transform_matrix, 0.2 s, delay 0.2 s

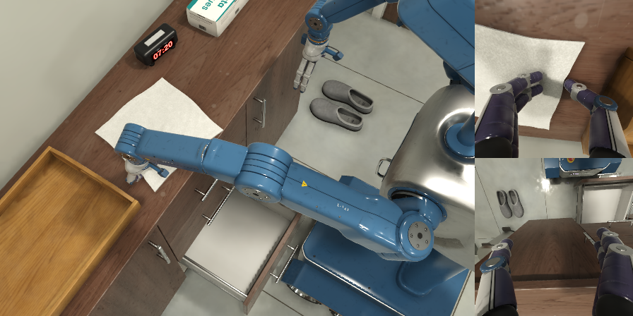R 503 -209 802, 0 -1 -100, 1 100 -1, 126, tips 0 -75 146, 12 74 147, -12 74 147. L 728 331 820, 19 -9 -98, 7 99 -8, 33, tips 0 25 146, 12 -25 147, -12 -25 147. Camera 213 629 1955, 25 -36 -90, -85 -53 -2
right matrix: -1.000 0.009 -0.001 0.503 0.009 1.000 -0.006 -0.209 0.000 -0.006 -1.000 0.802; gripper: 0.126; thumb: 0.000 -0.075 0.146; index: 0.012 0.074 0.147; middle: -0.012 0.074 0.147
left matrix: -0.979 0.069 0.191 0.728 0.052 0.994 -0.093 0.331 -0.196 -0.081 -0.977 0.820; gripper: 0.033; thumb: 0.000 0.025 0.146; index: 0.012 -0.025 0.147; middle: -0.012 -0.025 0.147

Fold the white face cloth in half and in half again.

right matrix: -1.000 0.009 0.000 0.503 0.009 1.000 -0.006 -0.209 0.000 -0.006 -1.000 0.802
left matrix: -0.982 0.041 0.183 0.726 0.021 0.994 -0.105 0.327 -0.186 -0.100 -0.977 0.818; gripper: 0.017; thumb: 0.000 0.016 0.146; index: 0.012 -0.016 0.147; middle: -0.012 -0.017 0.147
